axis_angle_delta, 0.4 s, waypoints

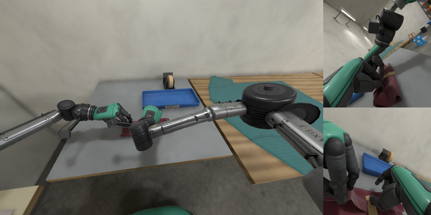R 515 -2 30, 40 0 -92, 87 -32 38, 17, tips 15 24 124, 16 70 126, 6 43 74, -10 40 66, -21 39 59. L 482 87 46, 0 -62 -79, 0 79 -62, 0, tips 15 -43 125, 24 -49 125, 6 -49 126, -10 -41 57, -21 -40 52. Base. Camera 177 -11 430, 71 -11 -69, -12 -99 3

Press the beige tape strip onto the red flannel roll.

right position: 0.0 0.0 -0.2; rotation: -0.17 0.98 -0.08 0.3; gripper: 2.2; thumb: -0.1 -0.6 0.2; index: 0.0 0.0 0.0; middle: 0.0 0.0 0.0; ring: 0.0 0.0 0.0; little: 0.0 0.0 0.0
left position: -0.2 1.2 0.0; thumb: 0.1 -1.4 -0.5; index: -0.3 0.8 -0.3; middle: 0.0 0.7 -0.4; ring: 0.0 0.0 0.0; little: 0.0 0.0 -0.1
base: 0.0 0.0 0.0
